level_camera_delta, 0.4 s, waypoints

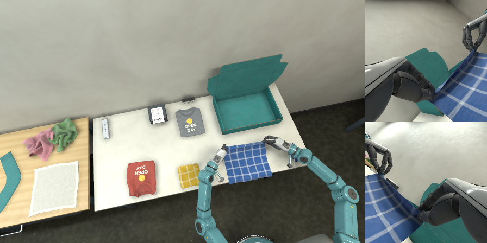R 441 1234 436, -63 65 43, -53 -76 37, 0, tips 14 38 125, 22 49 125, 4 47 126. L 195 1236 392, 40 64 65, -34 76 -55, 0, tips 12 -39 125, 21 -46 124, 4 -50 125. Base. Camera 1344, -5 90 42, 100 5 0

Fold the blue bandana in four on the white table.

R497517514500500500501t502510497i498493497m501496498 L497516515500500500500t504486496i499504498m500502498 B500500500
